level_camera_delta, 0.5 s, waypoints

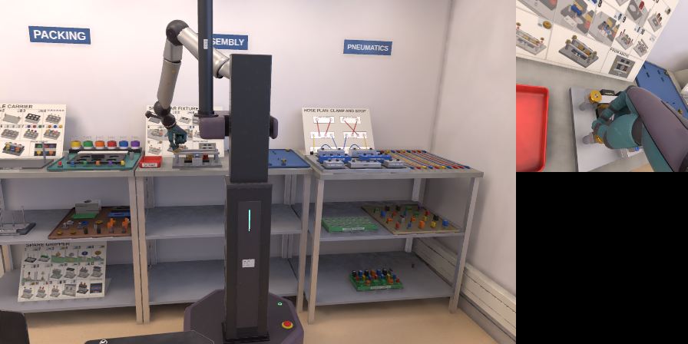R -396 386 1881, -1 100 1, 40 0 91, 0, tips 22 48 121, 16 58 126, 6 44 71, -10 40 63, -21 40 57. Base. Camera 472, 1 25 97, 100 -3 0

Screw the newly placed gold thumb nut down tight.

R501496498500500500531t491464503i499518501m500499503r500500504l500500502 B500500500
